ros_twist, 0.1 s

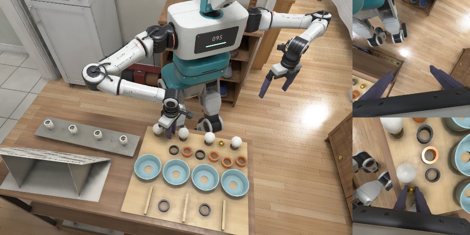R 316 -272 24, 0 0 -100, 58 -81 0, 23. L 345 250 162, 0 0 -100, 0 100 0, 128. Base. Camera 865 -495 935, -55 25 -79, 37 93 3

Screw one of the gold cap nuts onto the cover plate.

right_twist: {linear: {x: 0.009, y: -0.001, z: 0.127}, angular: {x: 0.00, y: 0.00, z: 0.00}}
right_gripper: {position: 0.000}
left_twist: {linear: {x: 0.000, y: 0.000, z: 0.000}, angular: {x: 0.00, y: 0.00, z: 0.00}}
left_gripper: {position: 0.128}
cmd_vel: {linear: {x: 0.000, y: 0.000}, angular: {z: 0.00}}
